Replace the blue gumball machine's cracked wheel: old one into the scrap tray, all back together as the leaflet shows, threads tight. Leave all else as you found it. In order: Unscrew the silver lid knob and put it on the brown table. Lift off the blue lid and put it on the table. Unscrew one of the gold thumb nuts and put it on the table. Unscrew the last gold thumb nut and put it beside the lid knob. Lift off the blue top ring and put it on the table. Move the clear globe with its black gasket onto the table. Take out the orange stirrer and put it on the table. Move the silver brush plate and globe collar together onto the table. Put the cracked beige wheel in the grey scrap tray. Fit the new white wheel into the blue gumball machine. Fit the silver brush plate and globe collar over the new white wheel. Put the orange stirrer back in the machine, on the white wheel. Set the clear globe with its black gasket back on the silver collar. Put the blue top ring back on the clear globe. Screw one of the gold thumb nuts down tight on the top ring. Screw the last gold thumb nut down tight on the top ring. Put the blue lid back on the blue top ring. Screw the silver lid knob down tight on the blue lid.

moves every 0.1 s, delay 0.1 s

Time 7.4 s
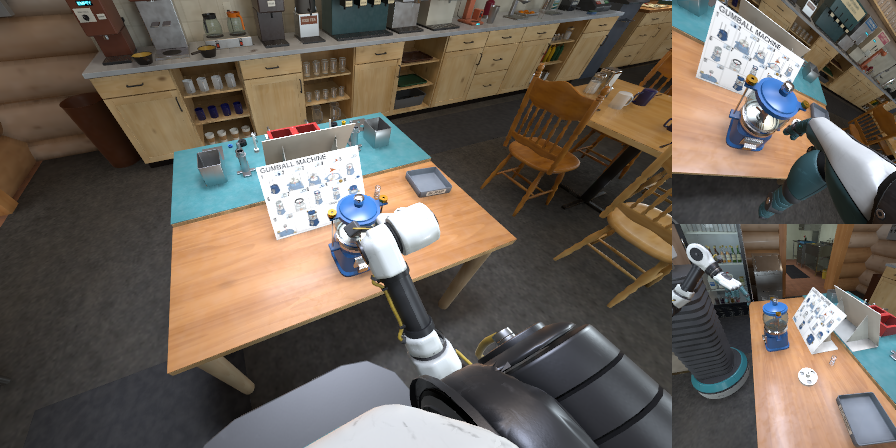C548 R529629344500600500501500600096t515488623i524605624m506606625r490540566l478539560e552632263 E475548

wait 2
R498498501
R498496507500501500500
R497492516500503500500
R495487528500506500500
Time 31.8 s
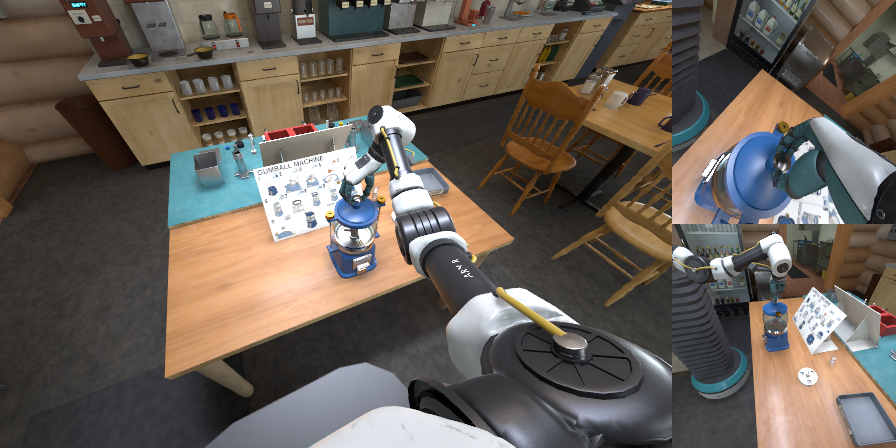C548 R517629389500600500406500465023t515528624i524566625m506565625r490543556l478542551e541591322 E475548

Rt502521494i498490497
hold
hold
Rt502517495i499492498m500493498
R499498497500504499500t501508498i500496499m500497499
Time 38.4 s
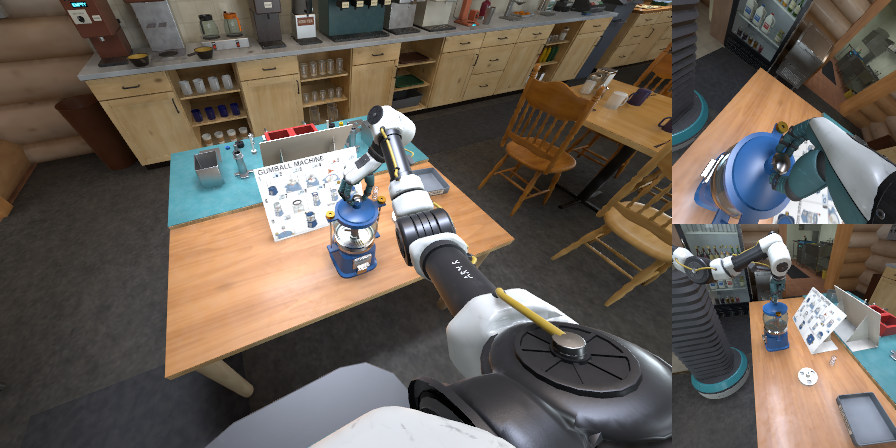C548 R517629389501600500403501478031t515523624i525568625m506569625r490543556l478541551e542592322 E475548

R501498498500552500500t500498500i499504500r500498507l501498506
R500499498500558500500
R498498498500561500500r499500504l500500503
R498499498501561500500r500500502l500500502
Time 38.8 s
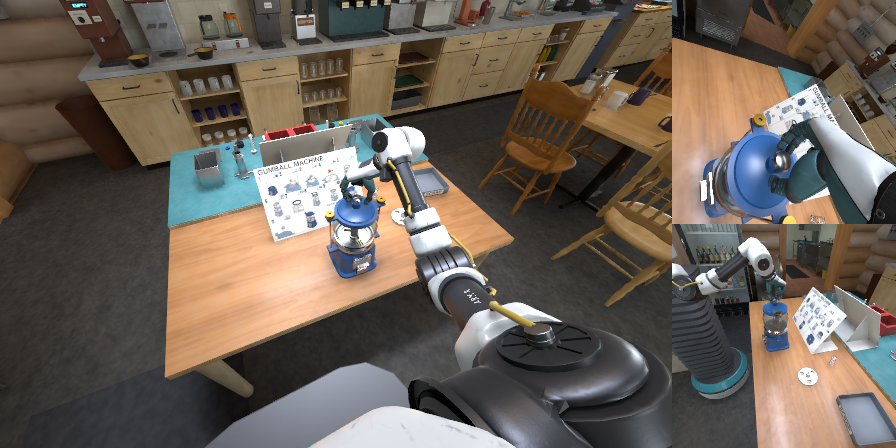C548 R517629389501600499411501546039t515520624i524574625m506573625r490541563l479539557e552606310 E475548

R498498499501560500500r500500502l500500502
R499499499501560500500
R499499499500560500500
R499499499500560499500r500499501
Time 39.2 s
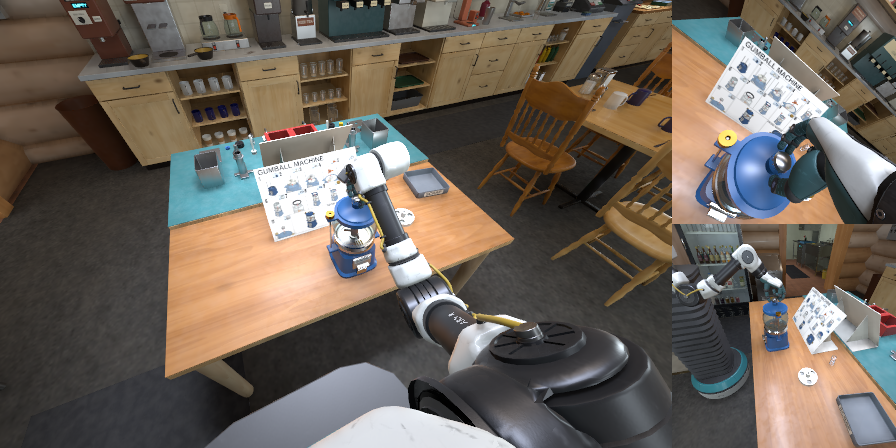C547 R516629389499600500472500596039t515520624i524574625m506573625r490541565l479540559e544617299 E475548

R499499499499561499500
R499499498499562498500
R499499498499563498500
R498498499499563498500
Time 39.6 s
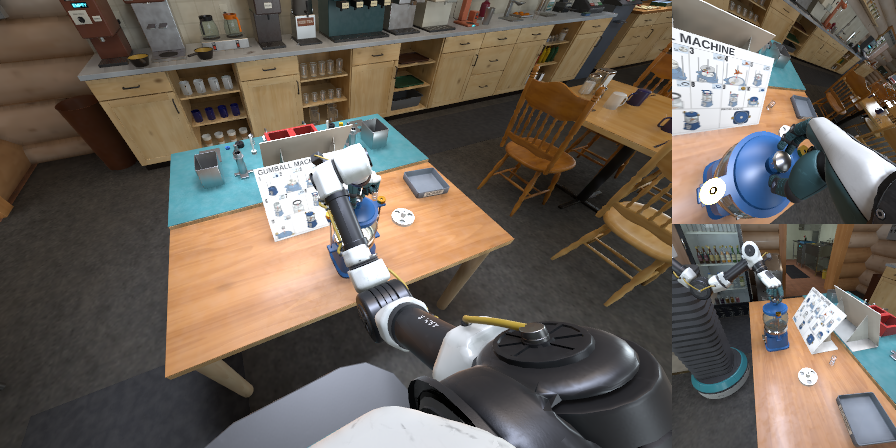C547 R517629389498600500551501586039t515520624i524574625m506573625r490540566l479540559e524617298 E475548

R499498499499562499500
R499497499499557499500
R500497498500546499500
R499497498500531499500
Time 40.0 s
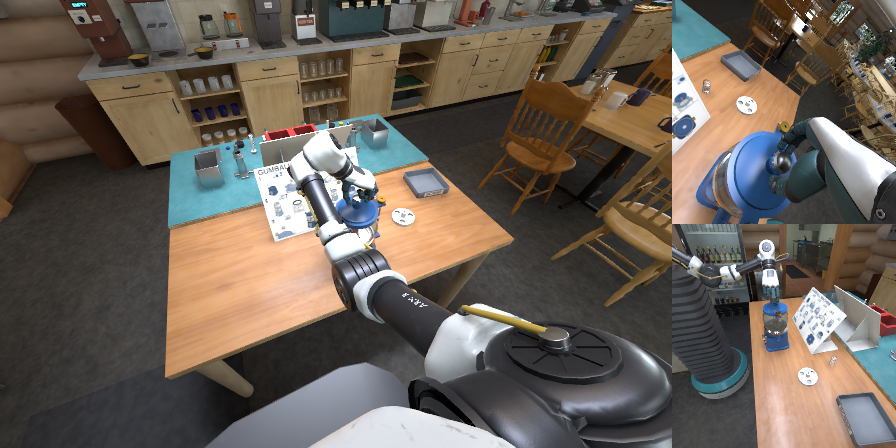C548 R517629389499600500597501524039t515520624i524574625m506573625r490540566l479540559e513605307 E475548

R500497497500516499500
hold
hold
R499498499
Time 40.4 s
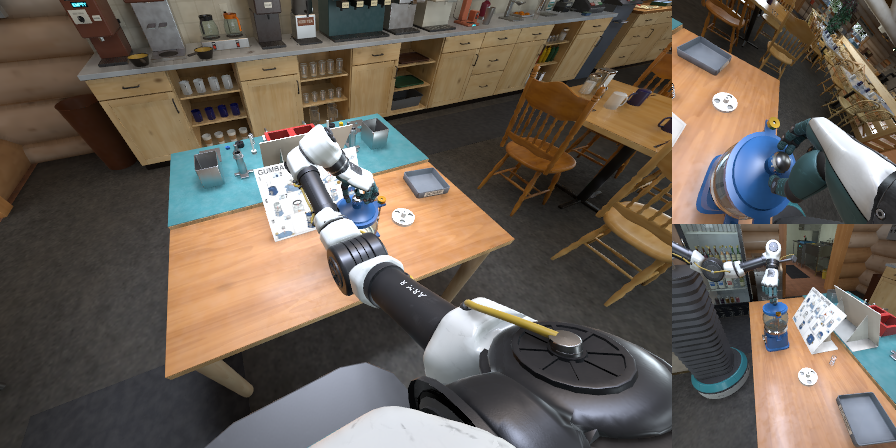C548 R517629389500600500600500504039t515520624i524574625m506573625r490540566l479540559e510598312 E475548

Rt500504500i500496500m500496500
Rt500505500
R499498498500499500500i500496500m500496500
R499498498500498500500t500504500i500496500m500496500
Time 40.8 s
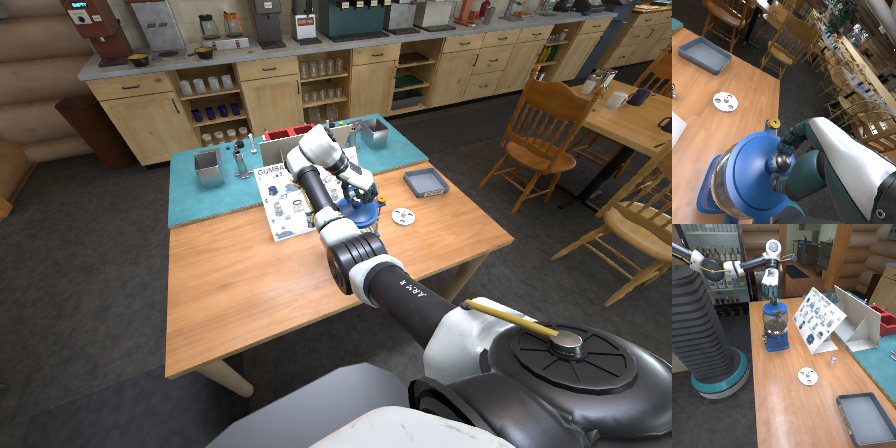C548 R517629389500600500600500504032t515524624i524570625m506570625r490540566l479540559e510598312 E475548

R500498498500498500500t500504500i500496500m500496500
R500498498500498500500i500496500m500496500
R500498498500496500500t500506498m500498499
R500498499500479500500t502524492i499490497m499490496r500501498l500500499
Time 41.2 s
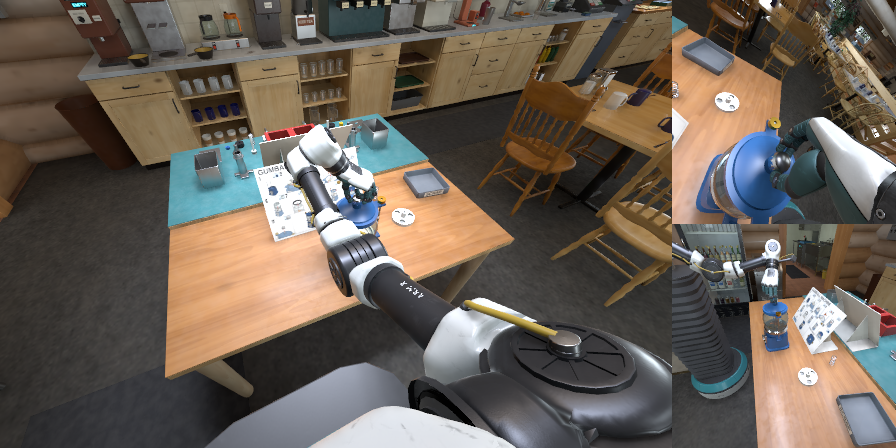C548 R517629389500600500600500507026t516526625i524567625m506566625r490540566l479540559e510599311 E475548

R499499499500458500500t504537484i498483494m499484493r500500497l500500497
R500498498500443500500t503534486m499486494l501500497
R500498498500439500500i498483494m500485494r500500497
R500498499500439500500t503529489i497484495m500487495r500500497l501501498
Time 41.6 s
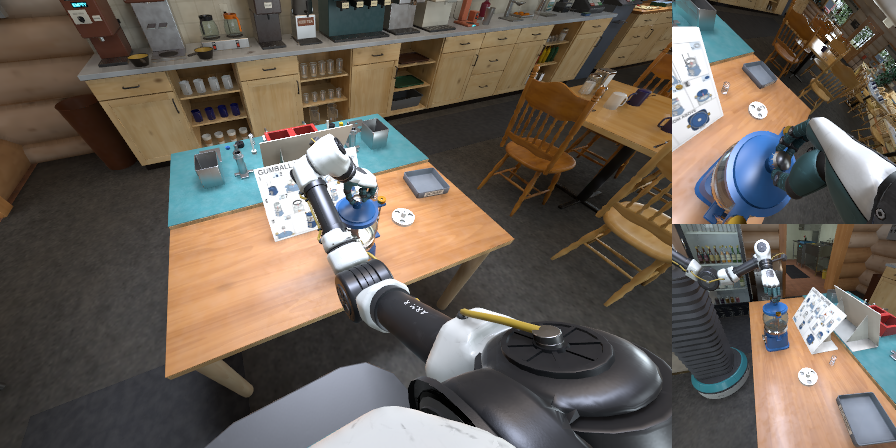C547 R517629389500600499581501559022t515529624i524567625m505565624r490540563l479540556e514609304 E475548

R500498499500438500500t503526491i497486496m500489496l500500498
R499498499500438500500t502521493i498489497m500491497r500500497l500500498
R499498499500438500500t502517495i499491498m501493498l500500498
R498498499500439501500t501514496i499492498m501495498r500501497l500501498
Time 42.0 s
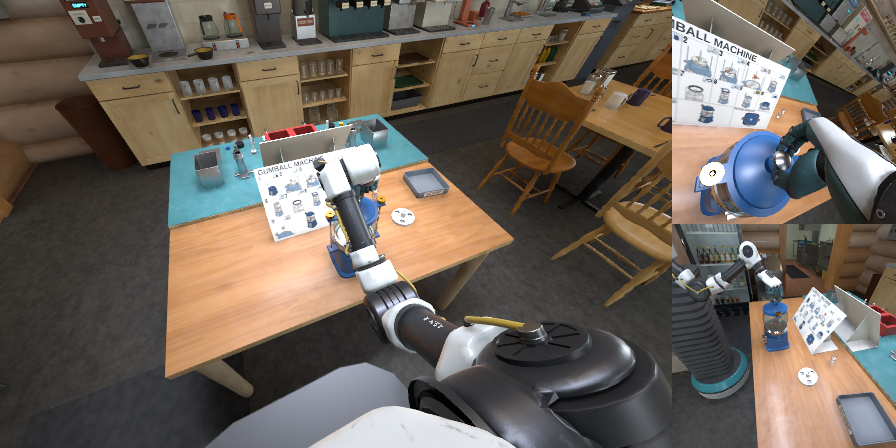C547 R517629389501600499511501599022t515529624i524567625m505565624r491540560l479540554e528618297 E475548

R498499499500440501500t501512497i499493498m501496498l500501498
R498499498500439501500t501511497
R498499497499439501500t501512497r499501498l500501499
R498498497499439501500t502517495i498490497m500493498l500501499
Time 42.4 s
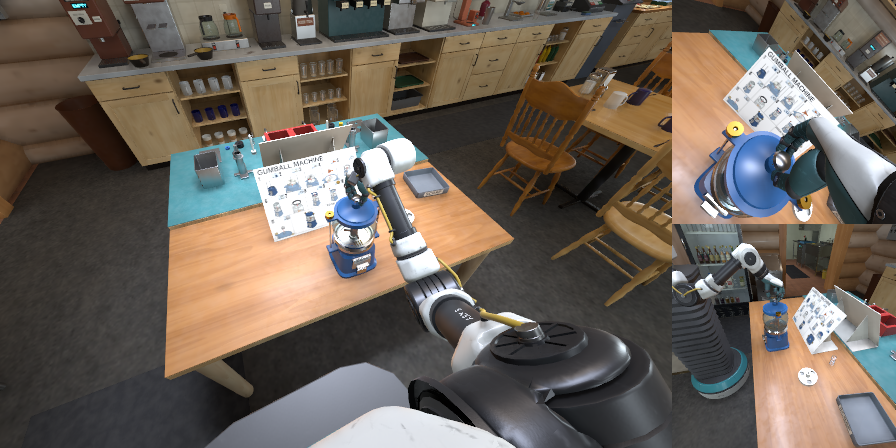C548 R516629389501600500435501576023t515528624i524567625m506566624r491541558l479541552e548615301 E475548

R498498498499440501500t503521494i498488497m500491497r499501499
R498498498499442501500t504523493i498488497m500490497r500502499
R498498497499446501500
R498498497500450501500t504522493
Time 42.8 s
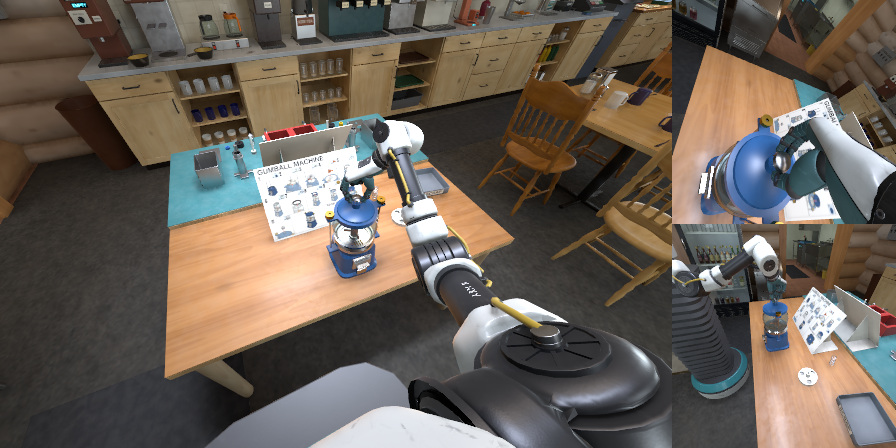C548 R516628389501600500400501508022t514528624i523566625m506565624r490542556l478542551e550603313 E475548

R499498497500459500500t504521493i499490497m500492497
R499498496500469500500t503519494i499491497m500493497
R499498496500483500500t502517495m500494498
R499498496500493500500t502516495i499492498m500495498
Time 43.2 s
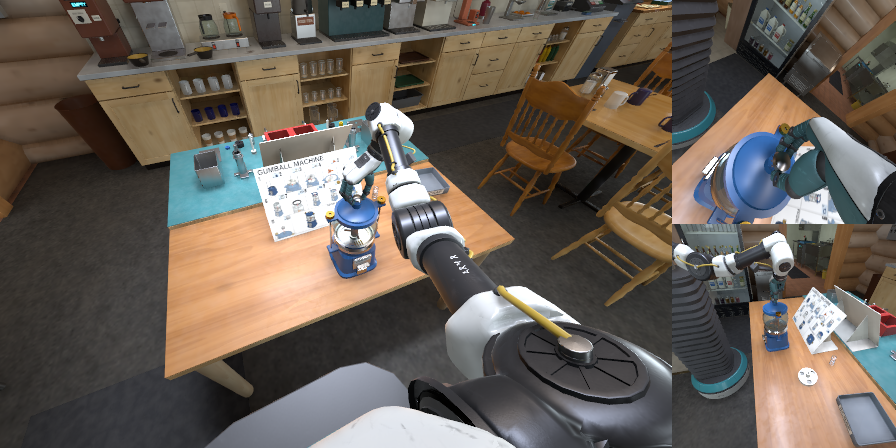C548 R517628389500600500409500459023t515527624i524566625m506564624r490543556l478542551e540589323 E475548

Ri499493498
R499498496500500499500
hold
Rt501508498i499496499m500498499
R500498497500502499500t501500500i500501500m500501500
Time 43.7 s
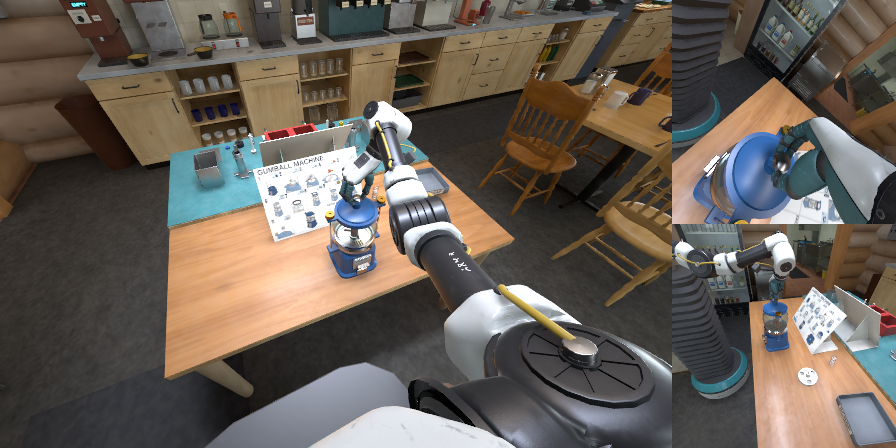C548 R516628389500600500410500456023t515527624i524566625m506564624r490543556l478542551e538587324 E475548

R500499497500511499500t500498500i500503500m500503500
R500499497500525499500t500496500i500505500m500505500
R500499497500536500500t501495500i500506500m500507500r500498502l500499502
R500498498500544500500t501495500r500499504l501498503
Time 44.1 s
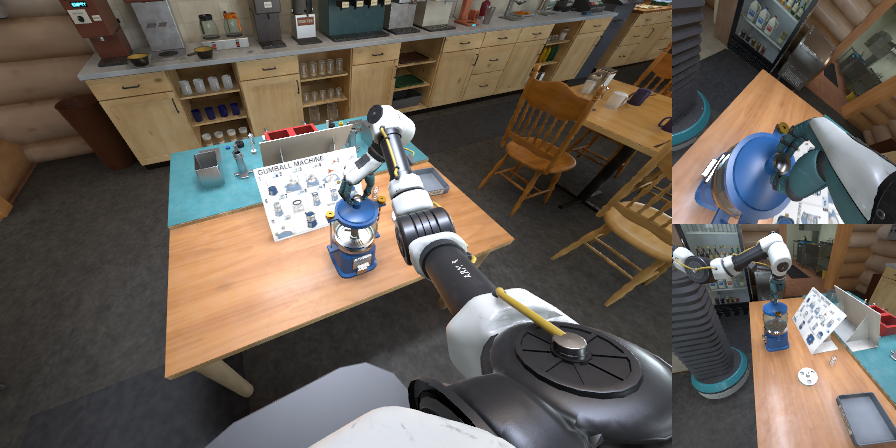C548 R517628389501600500403501475031t514523624i524569625m506568624r490543556l478542551e542591322 E475548

R500498499500551500500t501497500r500498507l501498505
R499499499500557500500t500499500m500502500l500499503
R498499498500561500500r500500504
R498498498501562501500r500500502l500500502
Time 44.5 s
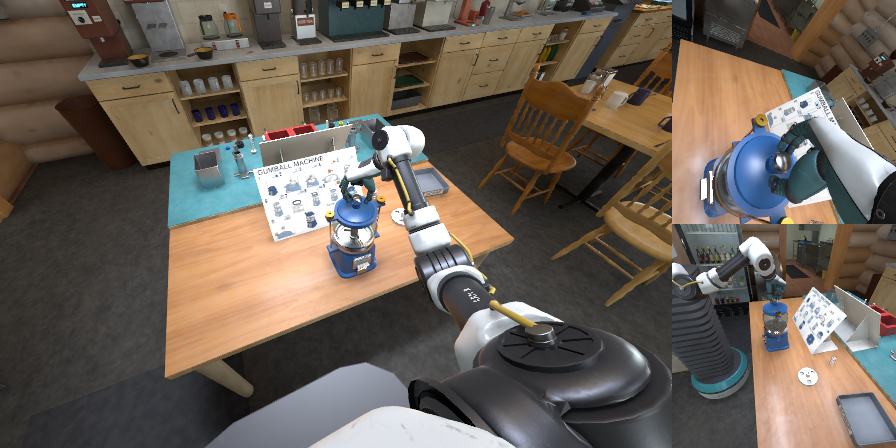C548 R517628389501600499409501542038t515520624i524573625m506573625r490541562l478540556e552606310 E475548

R498498498501561500500m500500501r500500502
R499498499500560500500r500500502
R499498499500559499500r500500502l500500502
R500499499500559499500r500499501
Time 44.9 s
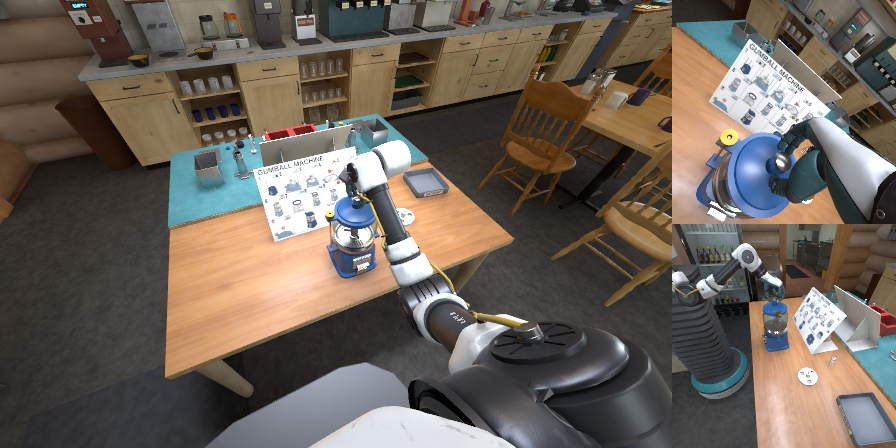C547 R516628389499600499468500595039t515520624i524573625m506573625r490541565l478540557e545617300 E475548

R499499499500561499500r500499501
R499499498499562499500l501500501
R498499498499562498500
R499499498499562498500
